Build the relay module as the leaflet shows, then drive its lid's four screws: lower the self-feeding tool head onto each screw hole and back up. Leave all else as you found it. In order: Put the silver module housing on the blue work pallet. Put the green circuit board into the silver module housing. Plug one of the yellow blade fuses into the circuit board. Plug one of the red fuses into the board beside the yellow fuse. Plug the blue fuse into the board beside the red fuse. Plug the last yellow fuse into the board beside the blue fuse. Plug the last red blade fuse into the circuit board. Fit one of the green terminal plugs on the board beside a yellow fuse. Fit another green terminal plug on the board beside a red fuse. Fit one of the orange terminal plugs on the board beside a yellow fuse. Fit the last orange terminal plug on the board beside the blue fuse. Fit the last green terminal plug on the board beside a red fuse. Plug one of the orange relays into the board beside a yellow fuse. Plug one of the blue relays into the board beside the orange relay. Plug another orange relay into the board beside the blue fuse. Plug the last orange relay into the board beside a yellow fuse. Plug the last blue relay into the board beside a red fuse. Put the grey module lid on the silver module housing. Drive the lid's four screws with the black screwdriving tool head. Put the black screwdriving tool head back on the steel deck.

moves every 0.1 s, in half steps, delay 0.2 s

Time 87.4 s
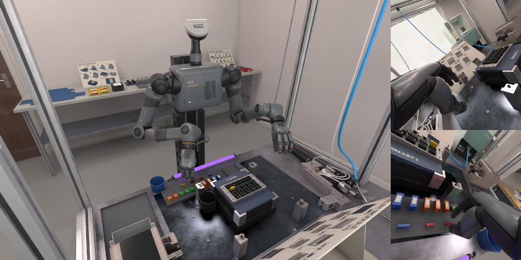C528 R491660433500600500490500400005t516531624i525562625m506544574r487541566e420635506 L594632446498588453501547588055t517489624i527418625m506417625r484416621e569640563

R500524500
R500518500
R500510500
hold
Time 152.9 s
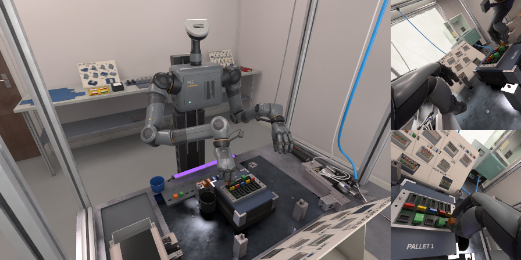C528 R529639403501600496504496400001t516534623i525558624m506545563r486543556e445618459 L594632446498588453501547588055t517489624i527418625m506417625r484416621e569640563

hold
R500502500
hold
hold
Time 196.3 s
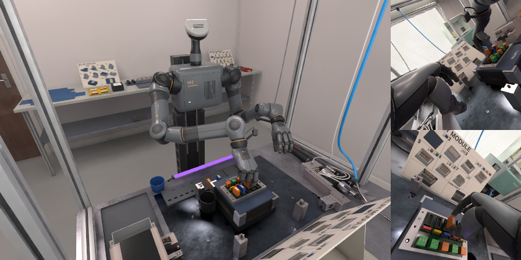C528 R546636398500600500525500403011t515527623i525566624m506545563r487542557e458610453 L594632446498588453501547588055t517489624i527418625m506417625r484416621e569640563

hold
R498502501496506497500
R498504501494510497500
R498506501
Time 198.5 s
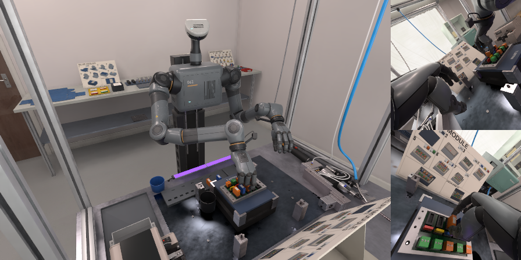C528 R546639398502600497520496402011t516528623i525566624m506545563r486543557e457612454 L594632446498588453501547588055t517489624i527418625m506417625r484416621e569640563

R499492498t500497500i500502500
R500476500
R496464505
R479472520t501498500m500500501r500500501
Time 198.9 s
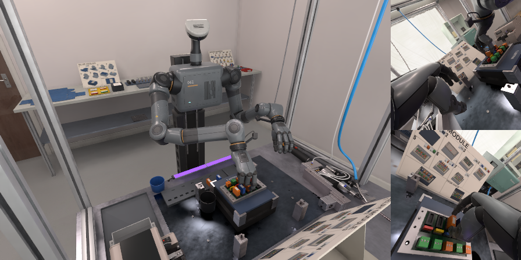C528 R546639397501600497520497402015t515525623i526569624m506545563r486543557e457611454 L594632446498588453501547588055t517489624i527418625m506417625r484416621e569640563

R457490538501498502500m500499505r500499505
R442496553t501498501i500501500m500500506r500497507
R433498562503498501500m500500506r500498507e432522522
R430504564503498501500m500500506r500499505e428520526
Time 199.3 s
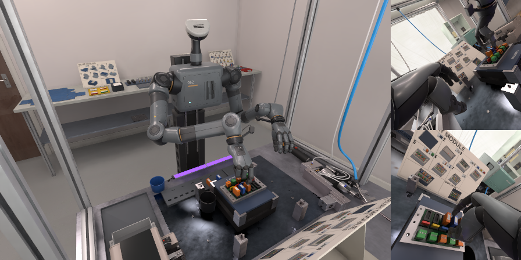C528 R541634402501600497521497402017t516523623i526570625m506544565r486543558e453612454 L595632446498588453501547588055t517489624i527418625m506417625r484416621e569640563

R431510566503498501500m500500505e429520533
R434520564503498501500m500500504r500500502
R437532560503498501500m500500502
R443548555504498503500
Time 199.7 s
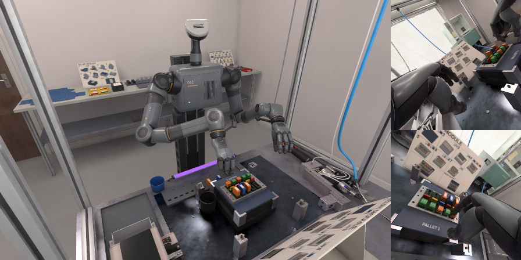C528 R526634415501600498522498403019t516522624i526571625m506544573r487541566e437617461 L594632446498588453501547588055t517489624i527418625m506417625r484416621e569640563

R451562548
R464572535
R479574520
R489560508e479502520
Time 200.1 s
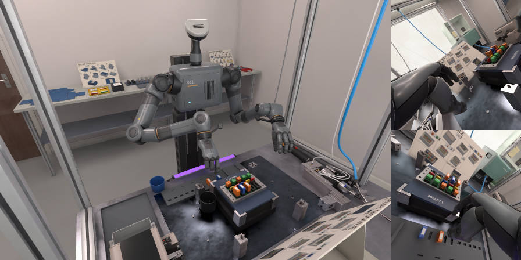C528 R514644428500600500524500403019t516522624i526571625m506544575r487541567e422621471 L594632446498588453501547588055t517489624i527418625m506417625r484416621e569640563

R495542503
R498520501500498500500
hold
R500500500
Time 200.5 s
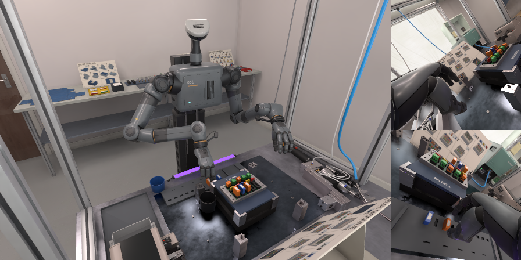C528 R510657430500600500524500403019t517522624i526571625m506544575r487541567e417622477 L594632446498588453501547588055t517489624i527418625m506417625r484416621e569640563

hold
R500502500t500498500i500502500
R502510499
R503520496500502500500
R503522496
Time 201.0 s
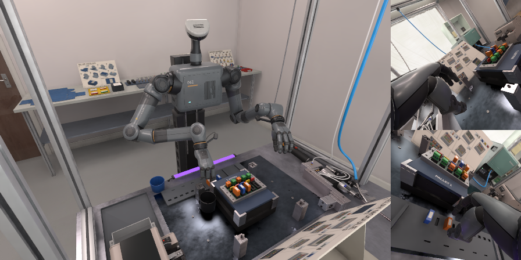C528 R510658430500600500525500403019t517521624i526571625m506544575r487541567e417622477 L594632446498588453501547588055t517489624i527418625m506417625r484416621e569640563

R502518499
hold
hold
R500500500
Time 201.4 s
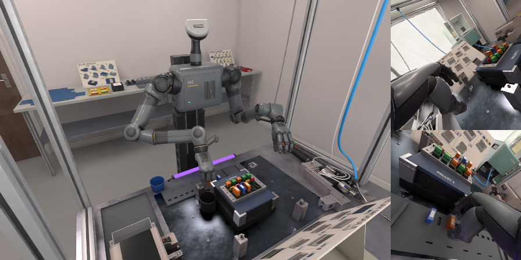C528 R511662430500600500524500403022t516520624i526573625m506544575r487541567e418623478 L594632446498588453501547588055t517489624i527418625m506417625r484416621e569640563

hold
Rt500504500i500499500
Rt501506500i500496500
hold
Rt500505500i500496500
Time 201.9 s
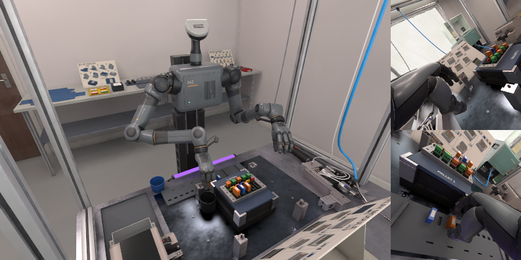C528 R511662430500600500524500403018t517523624i526571625m506544575r487541567e418623478 L594632446498588453501547588055t517489624i527418625m506417625r484416621e569640563

Rt500499500i500496500
hold
Rt500501500i500501500
Rt501511498i500494499m500500499r500500499
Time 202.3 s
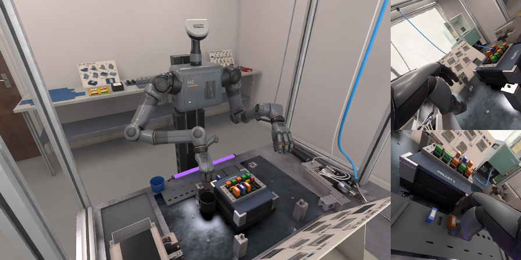C528 R511662430500600500524500403015t517524624i525568625m506544575r487541567e418623478 L594632446498588453501547588055t517489624i527418625m506417625r484416621e569640563

R498498501t502518496i499486496m500500497r500500497
R500490500t502521494i499481494
R500478500m500500497r500500497
R502454499t503520494i498480493m500500497r500500497
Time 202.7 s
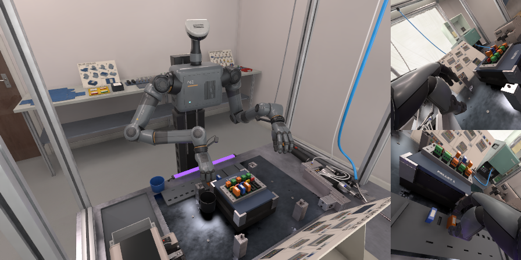C528 R511662430500600500524500403011t516527623i525567625m506544573r487541565e418623478 L594632446498588453501547588055t517489624i527418625m506417625r484416621e569640563

R502432499m500500497
R509412495m500500497r500500497e516486467
R519402488t505520494m500500497r500500497e532482454
R533404473
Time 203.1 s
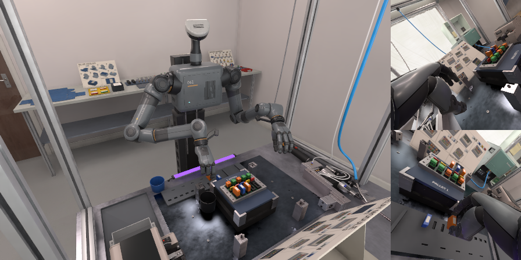C528 R511651430500600500524500403011t515528623i525566625m506544569r487541561e419622476 L594632446498588453501547588055t517489624i527418625m506417625r484416621e569640563

R551418460m500500497r500501497
R568442449
R579464443
R584484440m500501498r500501499
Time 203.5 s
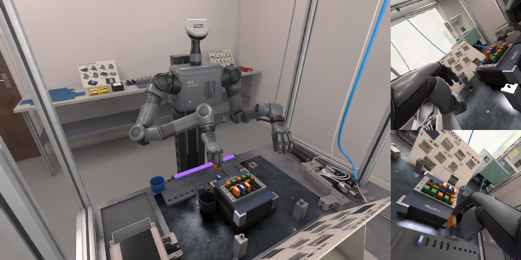C528 R520631423500600500524500403011t515528623i525566625m506544566r487541558e430619465 L594632446498588453501547588055t517489624i527418625m506417625r484416621e569640563

R587496438
R589504438499498498500e576468469
R586508439e573466475
R565522452e555478489
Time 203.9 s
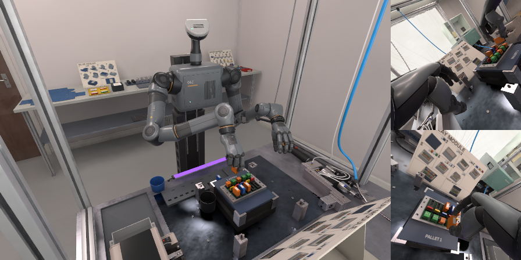C528 R539628409499600501524501403011t515528623i525566625m506545564r486542557e449613455 L594632446498588453501547588055t517489624i527418625m506417625r484416621e569640563

R543536466t506520494
R520538483
R503528494
R497516499
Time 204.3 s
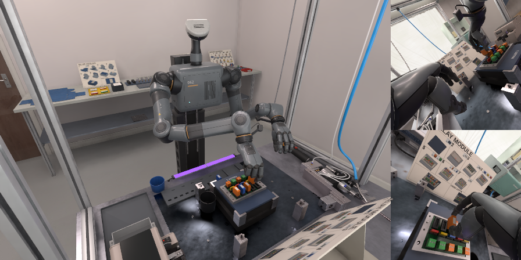C528 R552633400499600501525501403011t515528623i525566625m506545563r486542556e462608452 L595632446498588453501547588055t517489624i527418625m506417625r484416621e569640563

hold
hold
hold
R497504504493504499500
R497508508488508499500
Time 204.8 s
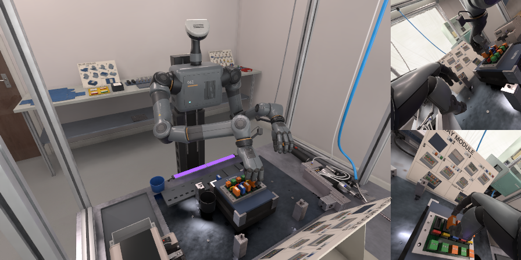C528 R552636400500600500525500403011t516528623i525566625m506545563r486542556e462609453 L594632446498588453501547588055t517489624i527418625m506417625r484416621e569640563

R498508505491506500500
R501506502
R500506500
hold
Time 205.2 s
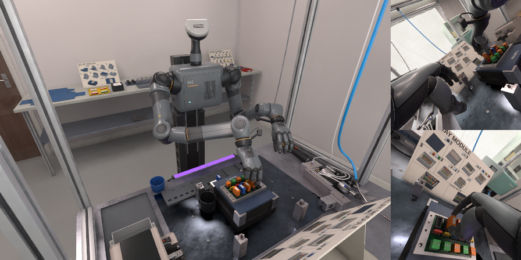C528 R552637401500600494521494402011t516528623i525566625m506545563r486542556e462610454 L594632446498588453501547588055t517489624i527418625m506417625r484416621e569640563

hold
R500510500
R500518500499498503500
R500524500
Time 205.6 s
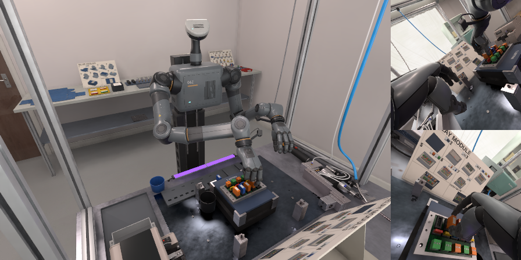C528 R552637401500600494521494402011t516528623i525566625m506545563r486542556e461611454 L594632446498588453501547588055t517489624i527418625m506417625r484416621e569640563

R499528498
R499526498
hold
hold
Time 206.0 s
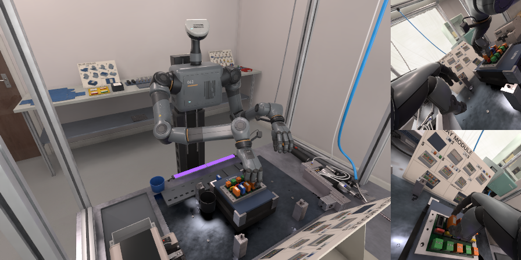C528 R552639401500600493522493403011t516528623i525566625m506545563r486542556e462611454 L594632446498588453501547588055t517489624i527418625m506417625r484416621e569640563

R499518498t504514496i498484495
R497512499t501505499i499495499
R497510499t500499500i500501500
R499506498t500499500i500501500
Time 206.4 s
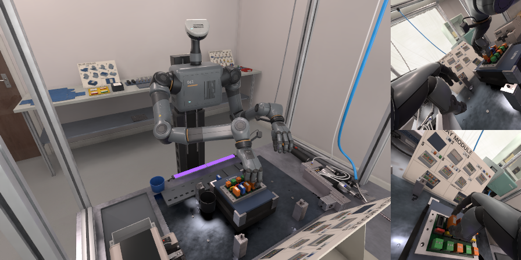C528 R552639401500600493522493403011t516528623i525567625m506545563r486542556e462611454 L594632446498588453501547588055t517489624i527418625m506417625r484416621e569640563

R499500498t500498500i500501500
R499492498t500497500i500502500
R499478498t500497500i500502500
R496466505t500497500
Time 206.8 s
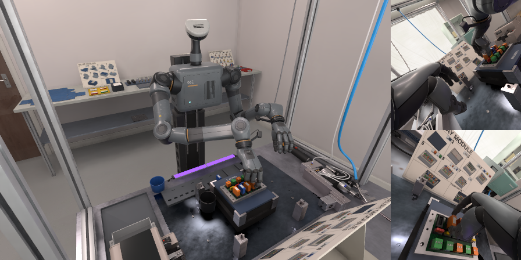C528 R552639401499600494522494403014t516527623i526569625m506545563r486542556e462611454 L594632446498588453501547588055t517489624i527418625m506417625r484416621e569640563

R483474523503500501500m500500501
R466490543t501498501m500499505r500499505e464512505
R452498559502498499500m500500506e449520511
R446500569504498500500m500500506r500500506
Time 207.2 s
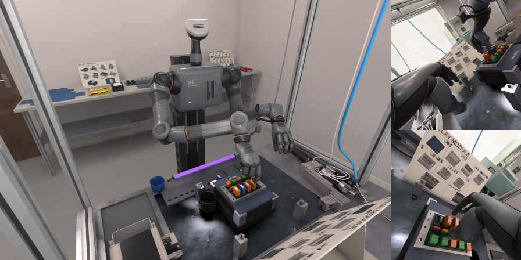C528 R549634404499600495522495403018t516523623i526571625m506545564r486542557e461611454 L595632446498588453501547588055t517489624i527418625m506417625r484416621e569640563

R442504571t500499500m500500506r500499505
R444512570504498500500r500499505
R446524569504498500500m500499504
R447534566e442522535
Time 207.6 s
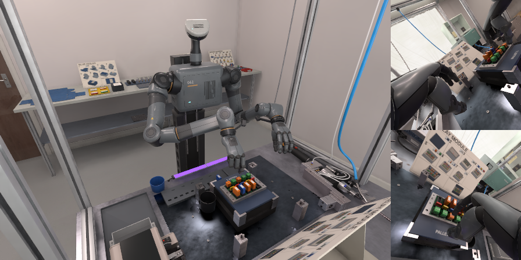C528 R537634419500600496523496403019t517522624i526571625m506544572r487541564e449616458 L594632446498588453501547588055t517489624i527418625m506417625r484416621e569640563

R452550559504500500500e442520535
R459564551
R471570535503498501500
R483568520
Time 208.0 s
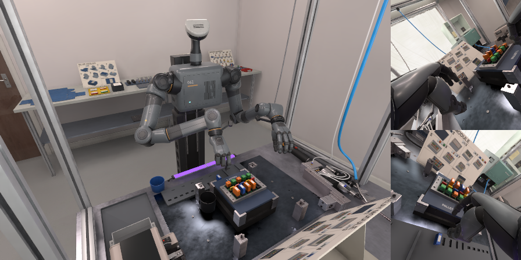C528 R526643433501600499523498403019t516521624i526571625m506544575r487541566e435622466 L594632446498588453501547588055t517489624i527418625m506417625r484416621e569640563

R492556511
R496540505
R498520501
R500506500
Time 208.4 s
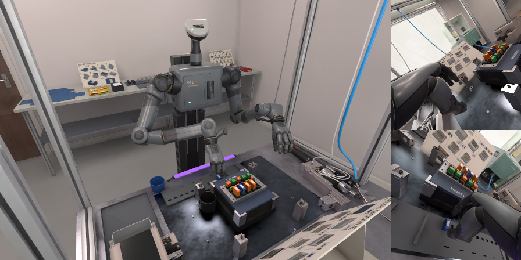C528 R523657437500600499525499403019t516521624i526571625m506544575r487541566e428625472 L594632446498588453501547588055t517489624i527418625m506417625r484416621e569641563

hold
hold
R501508497t500499500i500502500
R502518495503498501500
R502522495
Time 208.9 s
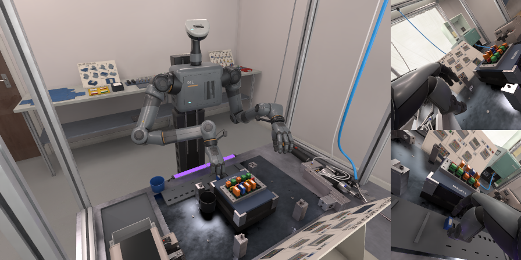C528 R523658437500600499524499403019t516521624i526571625m506544575r487541566e428625473 L594632446498588453501547588055t517489624i527418625m506417625r484416621e569641563

R501518497500500500500
R500510500
hold
hold
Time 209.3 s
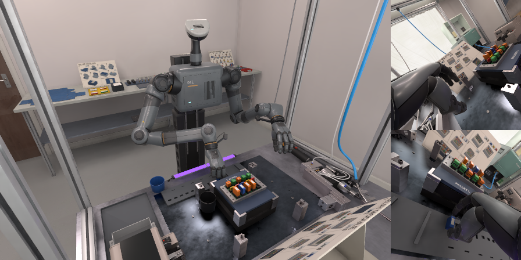C528 R523662436500600501525501403021t516521624i526573625m506544575r487541566e428626474 L594632446498588453501547588055t517489624i527418625m506417625r484416621e569641563

Rt500506500i499495500
hold
Ri499495500
Rt501500500i499495500
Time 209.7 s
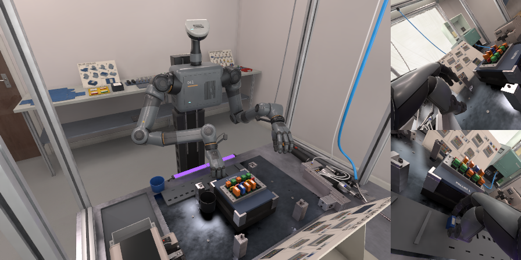C528 R523663436500600500525500403015t516524624i526569625m506544575r487541566e428626474 L594632446498588453501547588055t517489624i527418625m506417625r484416621e569641563

Ri499495500
Rt501504499i500496499
Rt501514497i499490497m500500497r500500498
Rt502522494i499483494r500500497
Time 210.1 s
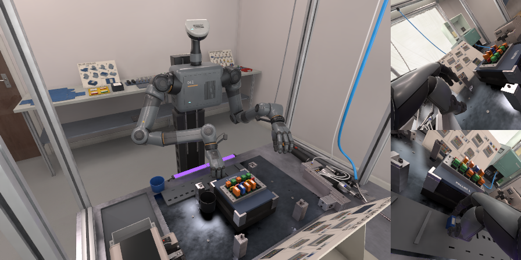C528 R523663436500600500525500403015t517524624i525566625m506544575r487541566e428626474 L594632446498588453501547588055t517489624i527418625m506417625r484416621e569641563

Rt502522494i499481493m500500497
Rt503522494i499480493m500500497r500500497
R500494500t503521494m500500497r500500497
R500486500m500500497e498492492
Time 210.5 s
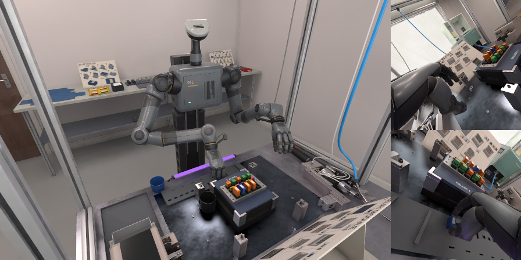C528 R523663436500600500525500403011t516527623i525565625m506544572r487541564e428626474 L594632446498588453501547588055t517489624i527418625m506417625r484416621e569641563

R500468500m500500497r500500497
R501446497
R506428495t505521494m500500497r500501497
R516414487
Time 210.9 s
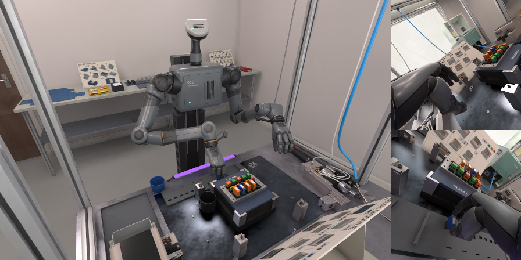C528 R523658436500600500525500403010t514528623i525565625m506544568r487541560e428625472 L594632446498588453501547588055t517489624i527418625m506417625r484416621e569640563

R527412474t506520494i498480492m500500497r500501498
R540420463e558476452
R551434451
R562454442t506521494m500501499r500501499
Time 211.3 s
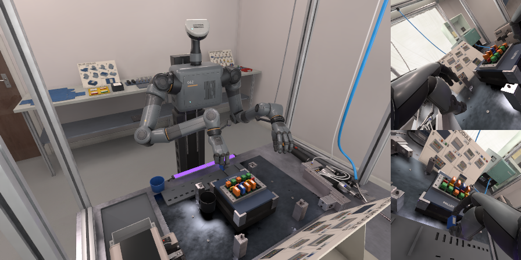C528 R529637431500600500525500403010t514527623i525565625m506544564r487542557e438621464 L594632446498588453501547588055t517489624i527418625m506417625r484416621e569640563

R569470437
R569484433
R569490430
R572492431
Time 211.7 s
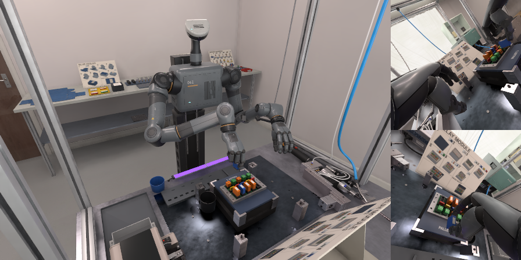C528 R541630419499600501525501403011t515527623i525565625m506545563r486543556e450616457 L594632446498588453501547588055t517489624i527418625m506417625r484416621e569640563

R563504440e557464484
R545526456e535480493
R523536475e516498501
R507532492e503506505
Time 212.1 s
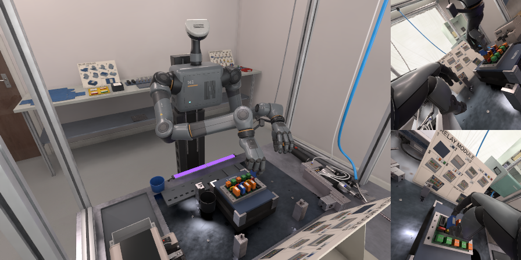C528 R556630405499600501525501403011t515527623i525565625m506545563r486543556e465608453 L595632446498588453501547588055t517489624i527418625m506417625r484416621e569640563

R499520498497502499500
hold
R500502500499500498500
hold
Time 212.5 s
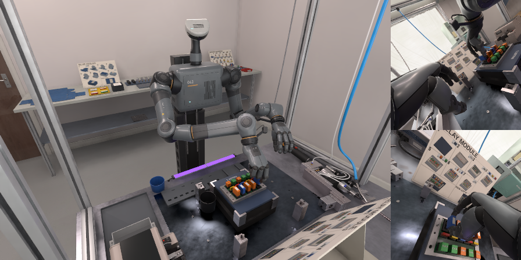C528 R558636403499600500524500403011t515527623i525565625m506545563r486543556e467608453 L594632446498588453501547588055t517489624i527418625m506417625r484416621e569640563

hold
R498504501498506501500
R497506504496510500500
R499508503496506500500
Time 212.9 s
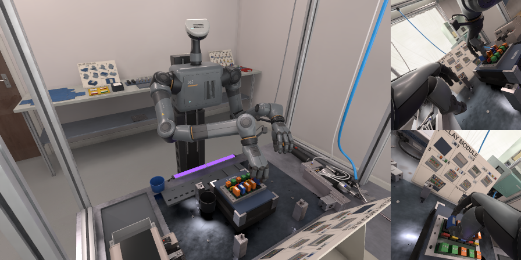C528 R557636403500600500523500403011t515527623i525565625m506545563r486543556e467608453 L594632446498588453501547588055t517489624i527418625m506417625r484416621e569640563

R501508502
hold
hold
hold
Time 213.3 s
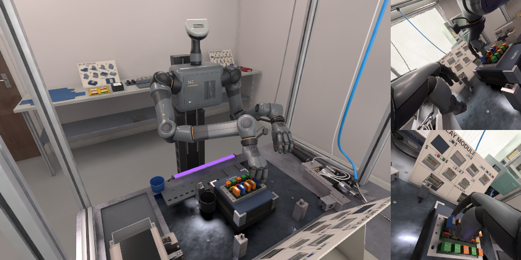C528 R558637403500600498520498402011t515527623i525565625m506545563r486543556e467609454 L594632446498588453501547588055t517489624i527418625m506417625r484416621e569640563

R500510500501500502500
R500518500
R500524500501500502500t506521494
R500528500
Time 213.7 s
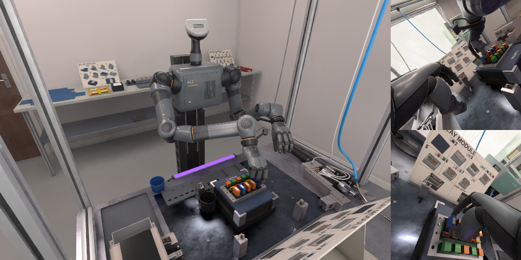C528 R558638403500600498520498402011t515527623i525565624m506545563r486543556e467609454 L594632446498588453501547588055t517489624i527418625m506417625r484416621e569640563

R500526500
R498522501
hold
hold
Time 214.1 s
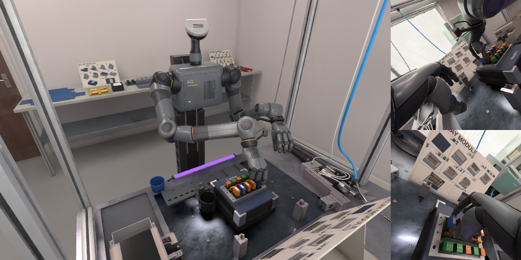C528 R558639403500600497520497402011t515528623i525566624m506545563r486543556e468610455 L594632446498588453501547588055t517489624i527418625m506417625r484416621e568640563

R499516498t504510498i499489497
R499512498t500501500i500500501
R499510498t500499500i500501500
R500506500t500499500i500502500
R499500498t500498500i500502499
